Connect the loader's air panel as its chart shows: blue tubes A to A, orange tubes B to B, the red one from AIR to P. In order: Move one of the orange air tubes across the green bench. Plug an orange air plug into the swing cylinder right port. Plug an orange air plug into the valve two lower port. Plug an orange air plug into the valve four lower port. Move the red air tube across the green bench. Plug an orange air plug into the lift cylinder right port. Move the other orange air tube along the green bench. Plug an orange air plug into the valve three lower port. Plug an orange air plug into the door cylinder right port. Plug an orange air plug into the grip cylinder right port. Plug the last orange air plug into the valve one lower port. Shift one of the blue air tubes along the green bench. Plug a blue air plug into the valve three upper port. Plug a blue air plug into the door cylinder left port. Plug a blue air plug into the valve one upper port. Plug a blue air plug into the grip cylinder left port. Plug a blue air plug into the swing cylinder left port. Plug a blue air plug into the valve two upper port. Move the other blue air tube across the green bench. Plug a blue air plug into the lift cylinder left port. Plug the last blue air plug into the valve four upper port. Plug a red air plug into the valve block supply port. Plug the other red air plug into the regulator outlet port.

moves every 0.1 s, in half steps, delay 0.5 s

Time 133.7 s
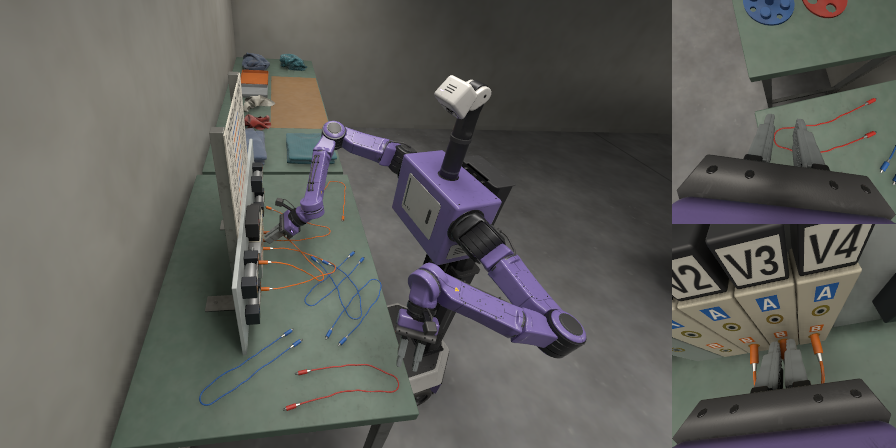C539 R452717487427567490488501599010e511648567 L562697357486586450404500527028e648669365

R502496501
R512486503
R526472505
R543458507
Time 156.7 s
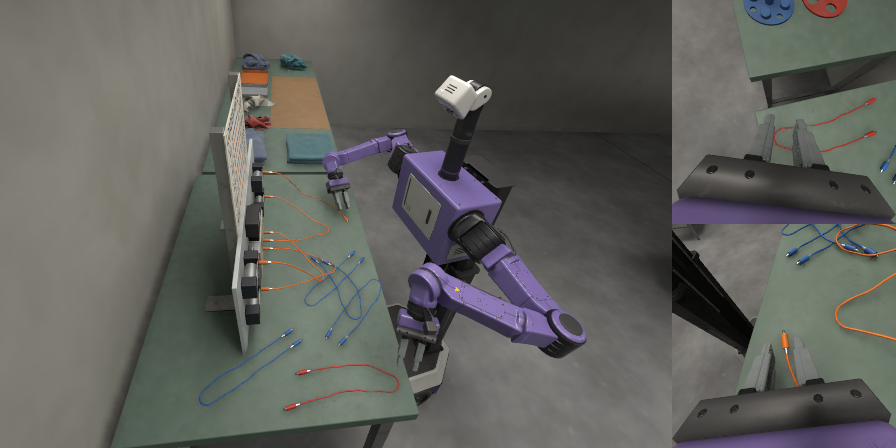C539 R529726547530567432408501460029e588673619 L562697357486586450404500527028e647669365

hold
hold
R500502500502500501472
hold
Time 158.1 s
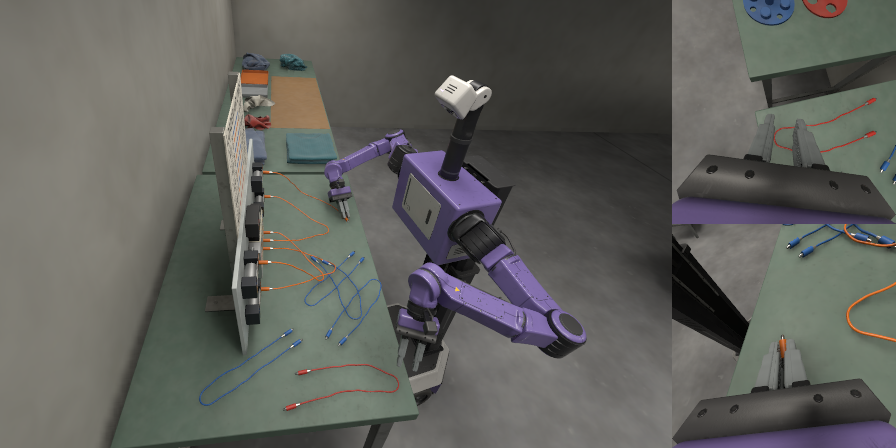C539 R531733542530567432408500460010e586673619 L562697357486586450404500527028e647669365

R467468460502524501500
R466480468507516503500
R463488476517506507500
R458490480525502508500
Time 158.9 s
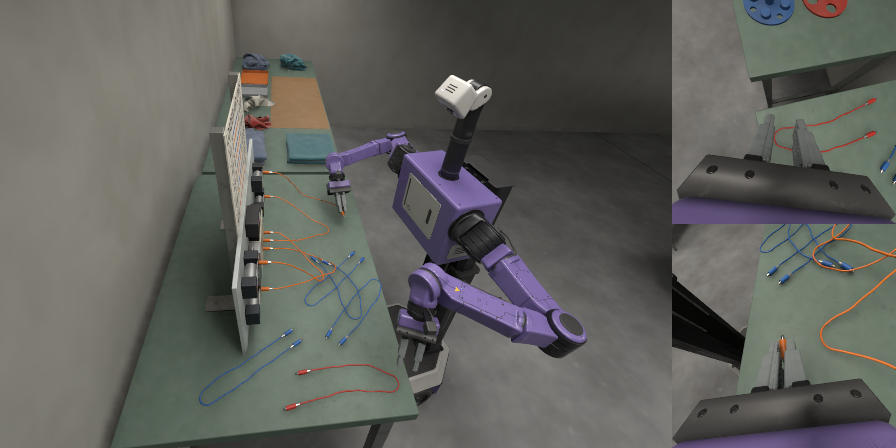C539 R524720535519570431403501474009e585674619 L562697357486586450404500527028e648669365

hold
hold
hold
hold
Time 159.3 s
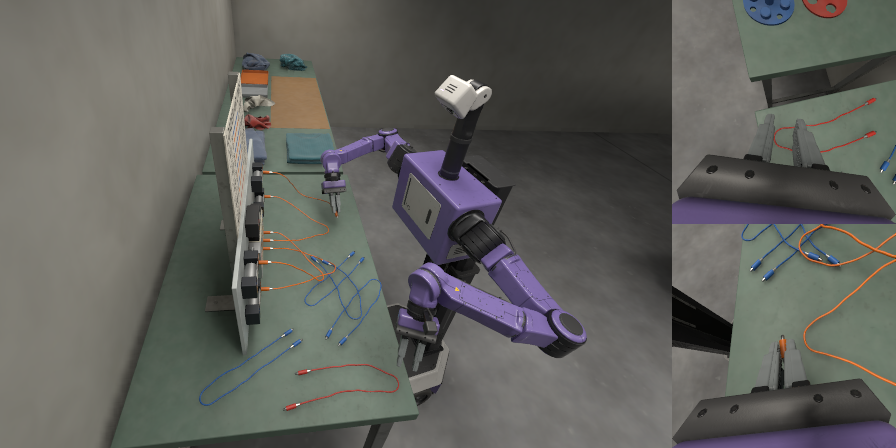C539 R516719531514580442403501477009e572670620 L562697357486586450404500527028e648669365

R469492476514514502500
R438486452527530503500
R410478430538548503500
R400476419540562502500
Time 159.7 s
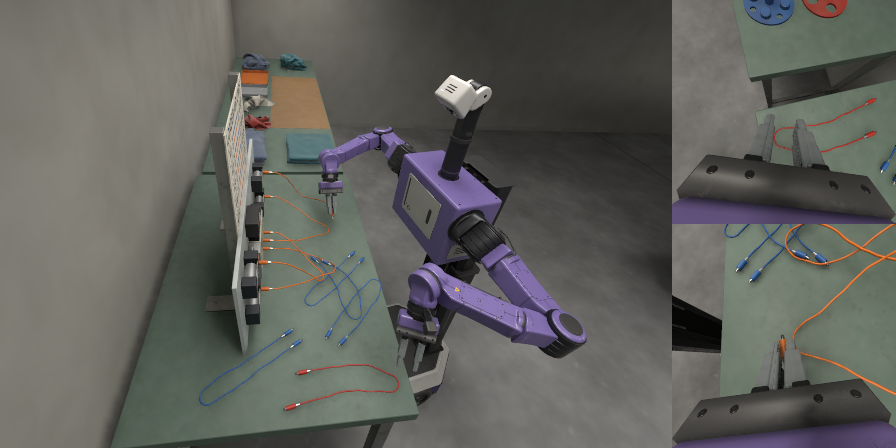C539 R514719529511582444402500480009e570670619 L562697357486586450404500527028e648669365

R398472412537574500500
R401468404529584499500
R412468400515590500500
R424472397504594502500e404442397
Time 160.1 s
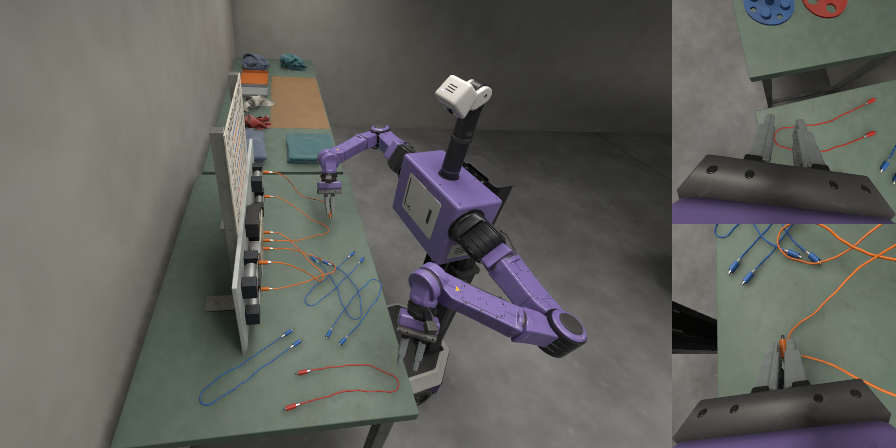C539 R508718526506587451401501489009e557664617 L562697357486585450404500527028e648669365

R437478398492592508500e425464406
R451482399483590515500e439478414
R462486399477582523500
R470488401476574531500
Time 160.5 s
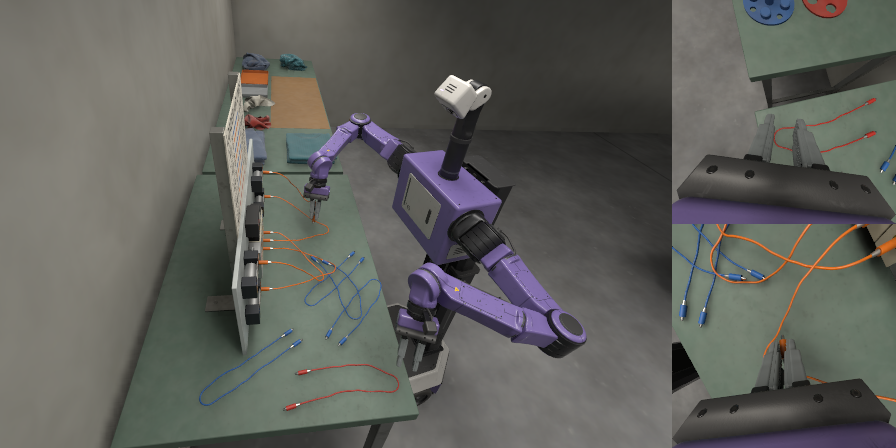C539 R491714512492595471405501531009e532648602 L562697357486586450404500527028e647669365

R478490408477562534500
R484492420480548533500
R490496437483534530500
R495498455487522527500
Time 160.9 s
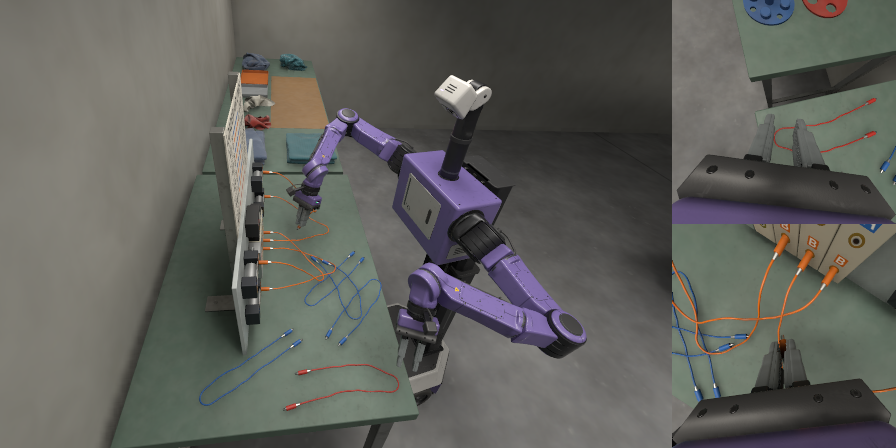C539 R480710497474594477432499574009e521643587 L562697357486586450404500527028e647669365

R502504464488514530500
R508506464488510534500
R506506466489508530500
R499504467493508523500
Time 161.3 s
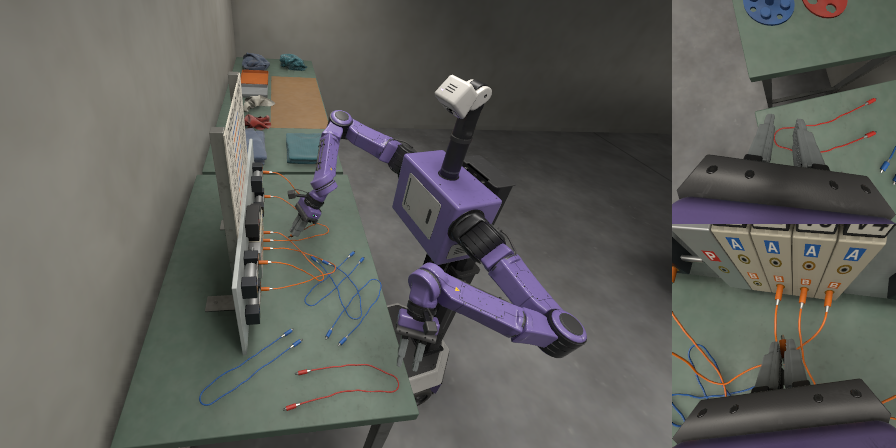C539 R476708483450584480461499592009e515640574 L562697357486586450404500527028e648669365

R481504464495516513500
R463508459498524506500
R442522456499526502500
R431536458500524500500
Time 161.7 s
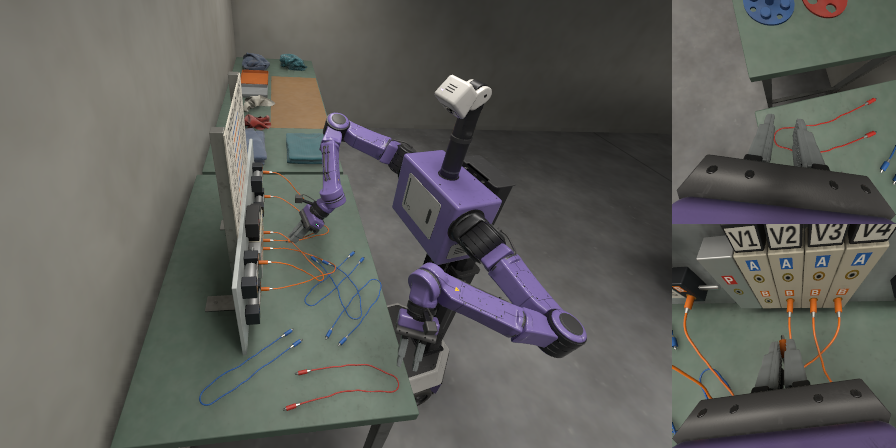C539 R476708477435573479470500595009e512640566 L562697357486586450404500527028e648669365

R434542470500516500500
R447538482
R468526493
hold
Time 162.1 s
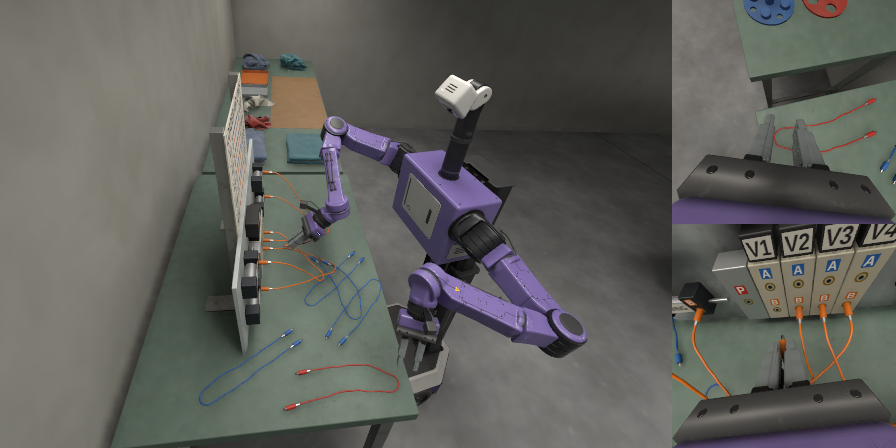C539 R473709471428567484479500598009e510641555 L562697357486585450404500527028e648669365

hold
R498502499500500500500
hold
R500500500
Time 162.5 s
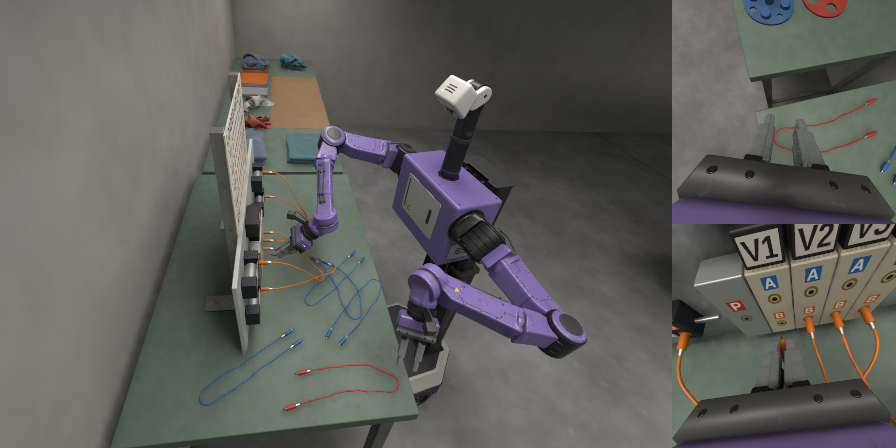C539 R463716466427568491488500599009e509646547 L562697357486586450404500527028e648669365

R496500500
R487502501
R480502500
R479502498
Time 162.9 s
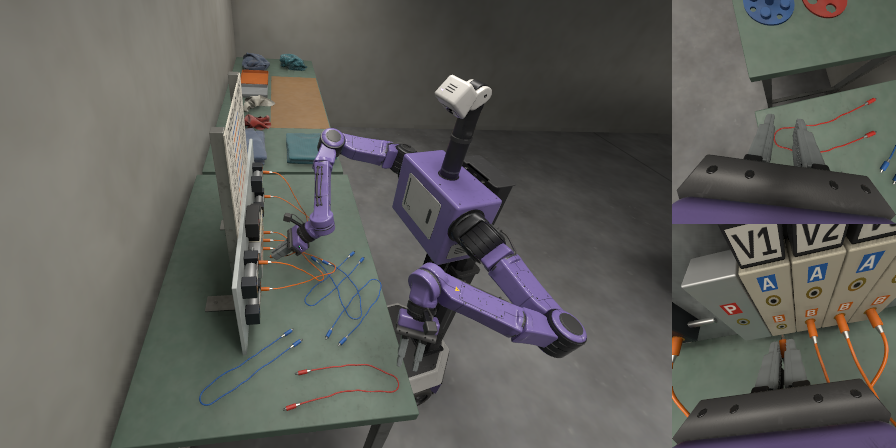C539 R462717466427567491488500599009e508647547 L562697357486586450404500527028e648669365

R477502497
R476500496
R473500497
R472500499
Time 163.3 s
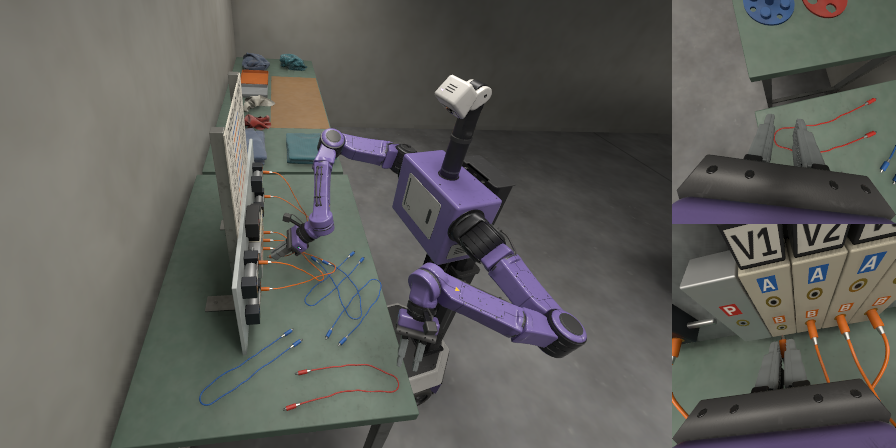C539 R460717466427567491488500599009e508647547 L562697357486586450404500527028e648669365

R472500499
hold
R487500501
R499500502
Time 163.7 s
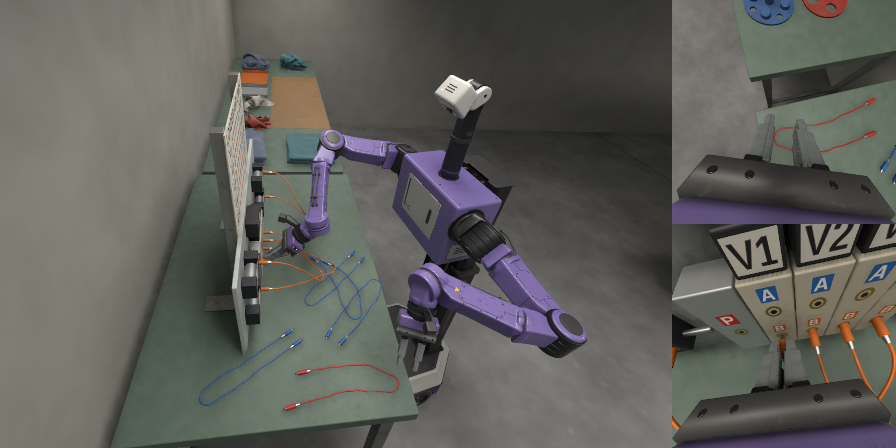C539 R457717466427568491488500599009e508648546 L562697357486586450404500527028e648669365

R504500502
hold
hold
R504500502
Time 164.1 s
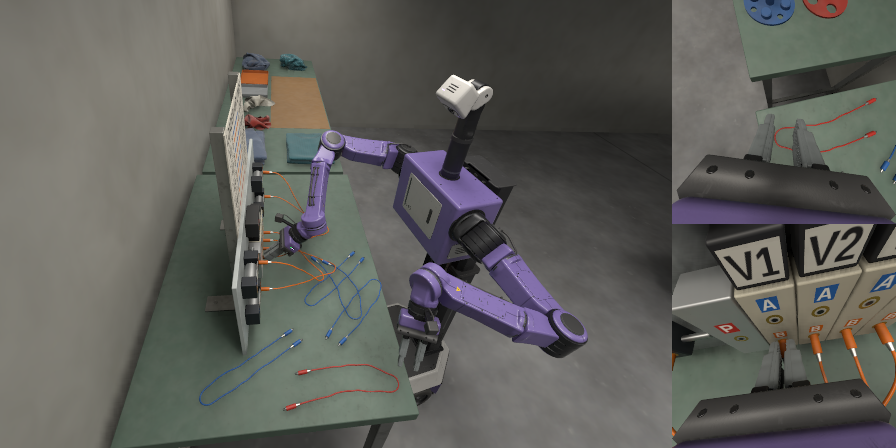C539 R455717465428568491488500599009e508649546 L562697357486585450404500527028e648669365

hold
hold
R504500502500500500519 L494502510503506499500
R506498502 L484506522507516499500
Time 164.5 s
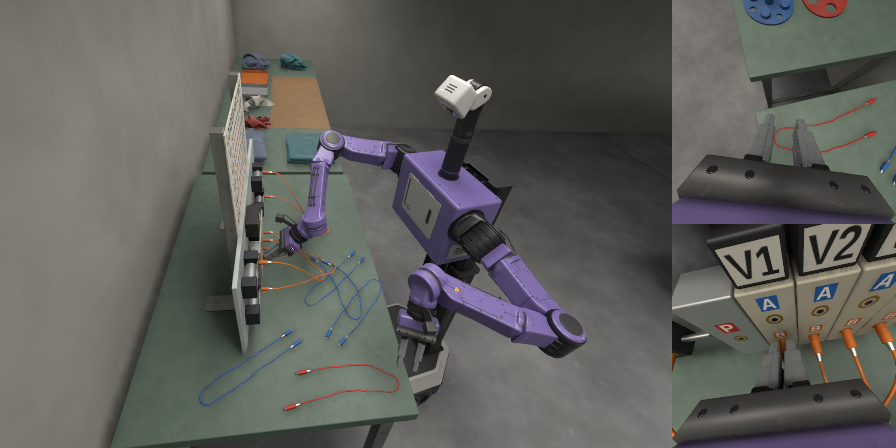C539 R455717465427567491488500599009e508648546 L562697357486586450404500527028e647669365

R514486504 L469512539515528495500
R524472506 L456516553524538490500
R539458505 L439516574530552485500
R551452508 L428518594534564482500
R551448513500494500500 L429514607530576480500
R545450517501488498500 L440512612523584481500
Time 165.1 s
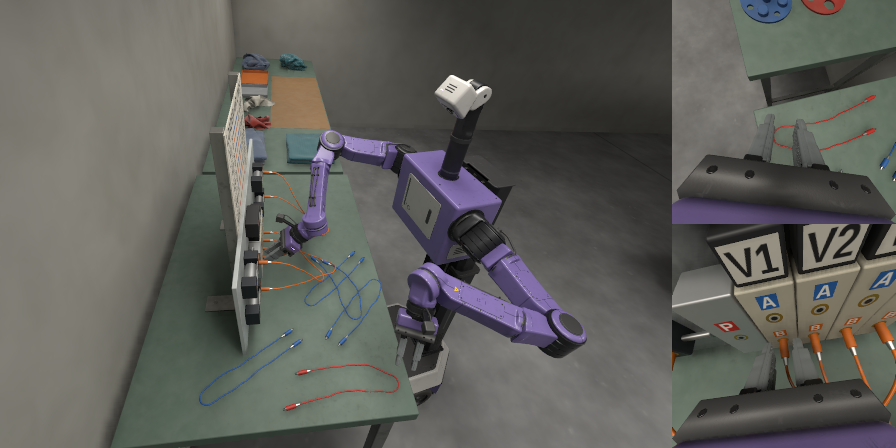C539 R456717466427567491488501599028e508648547 L560698359484587453405500532028e647668364

R532454522501482498500 L453512608514592486500
R520458526502478496500 L462514601507596494500
R504466526504474491500 L469516593502596501500
R494468526504472484500 L476518589500596506500
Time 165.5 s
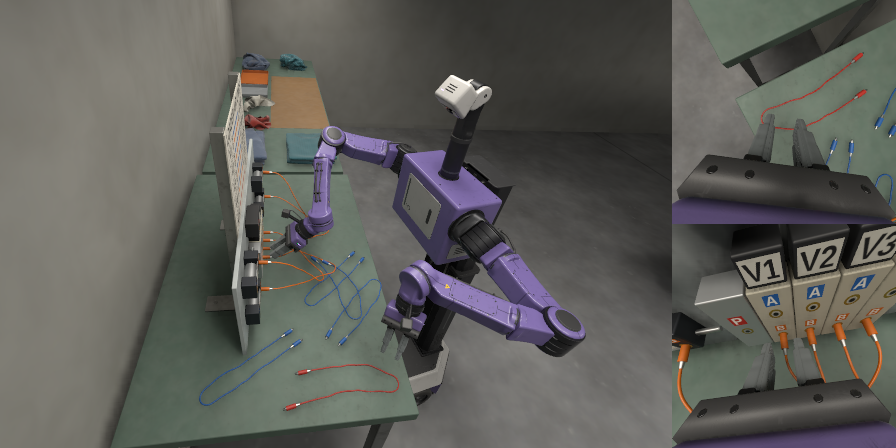C539 R461712466427567491488501599028e509644549 L552700368481593470416501554028e640661362

R490474524506472481500 L478524588501596507500
R491474522506470481500 L481530587501594507500
R498472521507464483500 L480534578502586505500
R506468522506454485500 L480534568503574503500
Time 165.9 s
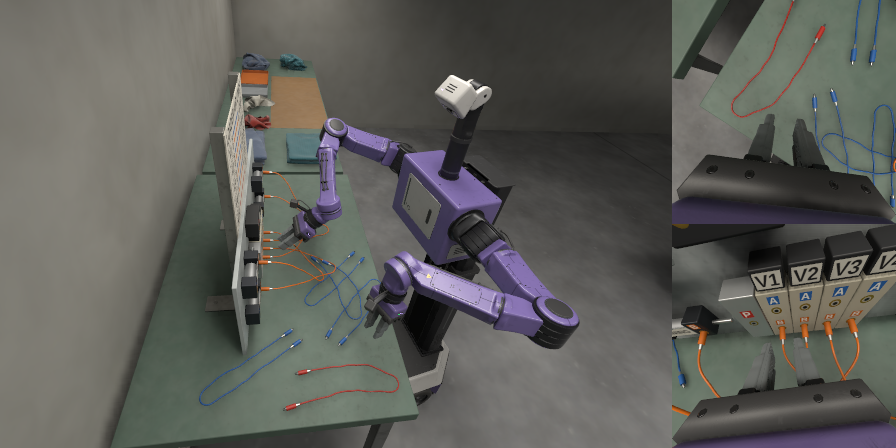C539 R467703470429568483478500597028e511639559 L542703387480597490458501591028e629650360

R521458528504438491500 L479530554502560501500
R534446534501426498500 L480528543502548501500
R542430544493420506500 L482526538500540500500e455492505
R545414553486420512500 L485528537499536497500e453496504
